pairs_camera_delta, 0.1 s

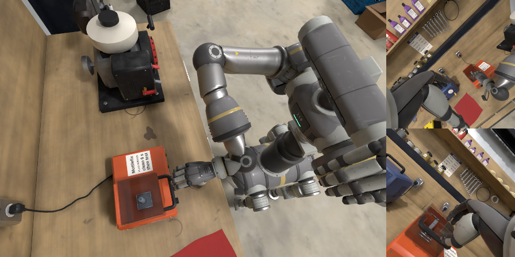R -37 172 602, -64 48 60, -72 -11 -68, 27, tips 13 19 104, 18 59 105, 3 59 105, -10 60 102, -23 61 91. L 224 52 279, -5 44 90, 97 -21 15, 81, tips 13 10 103, 18 -89 104, 3 -89 105, -11 -90 102, -24 -88 86. Camera 837, 5 -44 -90

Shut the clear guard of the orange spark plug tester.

R: position x=+10 y=-25 z=-28 rotation rx=+2.4 ry=+7.1 rz=-3.3 grip=-1 thumb thumb_x=+0 thumb_y=+0 thumb_z=+0 index index_x=+0 index_y=+1 index_z=+0 middle middle_x=+0 middle_y=+0 middle_z=+0 ring ring_x=+0 ring_y=+0 ring_z=+0 little little_x=+0 little_y=+0 little_z=+0 | L: position x=+0 y=+0 z=+0
